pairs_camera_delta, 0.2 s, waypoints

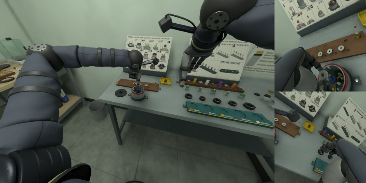R 179 -61 362, 0 78 62, 37 -58 72, 96, tips 15 -12 123, 21 106 124, 4 106 125, -13 107 122, -28 104 102. L 4 -56 602, 6 78 63, 11 62 -78, 11, tips 15 -28 124, 15 -63 126, 7 -45 62, -11 -43 56, -22 -42 51. Camera 449, 0 -78 -62

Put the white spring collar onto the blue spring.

R: position x=+1 y=+1 z=+1 | L: position x=+0 y=+6 z=+5 rotation rx=-0.1 ry=+0.1 rz=+0.2 grip=-11 thumb thumb_x=+1 thumb_y=-9 thumb_z=-2 index index_x=+1 index_y=+9 index_z=-3 middle middle_x=+0 middle_y=+0 middle_z=+0 ring ring_x=+1 ring_y=+0 ring_z=+0 little little_x=+1 little_y=+1 little_z=+1
